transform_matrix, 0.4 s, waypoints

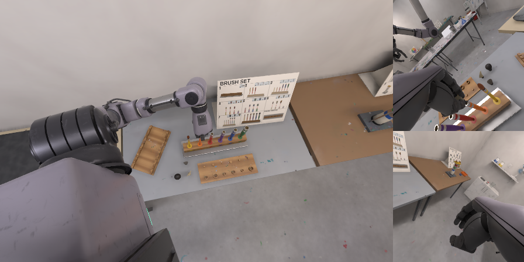R 440 -311 1120, 0 1 -100, 100 0 0, 24, tips 15 27 124, 22 66 125, 5 66 125, -11 40 66, -27 38 60. L 313 282 1000, 9 -1 -100, 32 95 2, 2, tips 15 -37 124, 21 -54 125, 5 -54 125, -12 -43 56, -28 -40 51. Base. Head 64 68. Camera 185 51 1684, 16 34 -93, 90 -44 0
right matrix: -0.001 1.000 -0.001 0.440 1.000 0.001 0.007 -0.311 0.007 -0.001 -1.000 1.120; gripper: 0.024; thumb: 0.015 0.027 0.124; index: 0.022 0.066 0.125; middle: 0.005 0.066 0.125; ring: -0.011 0.040 0.066; little: -0.027 0.038 0.060
left matrix: -0.944 0.317 0.088 0.313 0.317 0.948 -0.010 0.282 -0.087 0.018 -0.996 1.000; gripper: 0.002; thumb: 0.015 -0.037 0.124; index: 0.021 -0.054 0.125; middle: 0.005 -0.054 0.125; ring: -0.012 -0.043 0.056; little: -0.028 -0.040 0.051
base: 0.000 0.000 0.000
head: 1.120 1.188

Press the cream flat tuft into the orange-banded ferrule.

right index: 0.023 0.066 0.125; ring: -0.011 0.040 0.065; little: -0.027 0.038 0.059
left matrix: -0.944 0.317 0.088 0.314 0.317 0.948 -0.010 0.281 -0.087 0.019 -0.996 0.995; gripper: 0.000; thumb: 0.017 -0.052 0.119; index: 0.020 -0.045 0.122; middle: 0.005 -0.048 0.122; ring: -0.012 -0.042 0.056
